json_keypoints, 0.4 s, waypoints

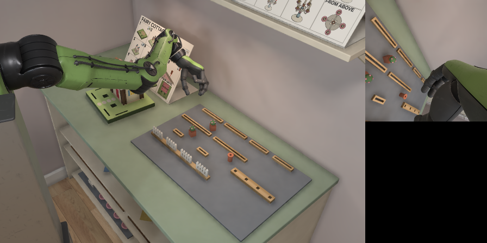R 296 -669 1060, -72 15 -68, 1 -97 -23, 42, tips 15 18 124, 24 75 125, 7 75 126, -10 40 66. Base. Camera -751 -233 1859, 72 -27 -64, -34 -94 1
{"arm": {"points": [382.1, -687.5, 1141.4, 295.2, -638.8, 1067.6, 295.8, -699.2, 1053.2], "thumb": [15.0, 18.0, 124.1], "index": [24.0, 75.2, 125.3], "middle": [6.5, 75.0, 125.6], "ring": [-10.3, 40.2, 66.0]}, "base": [0.0, 0.0, 0.000]}

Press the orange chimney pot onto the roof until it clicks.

{"arm": {"points": [382.3, -687.1, 1141.9, 295.3, -638.6, 1068.1, 295.9, -698.8, 1053.9], "thumb": [15.1, 17.9, 124.1], "ring": [-10.3, 40.2, 66.1]}, "base": [-0.4, 0.1, -0.221]}
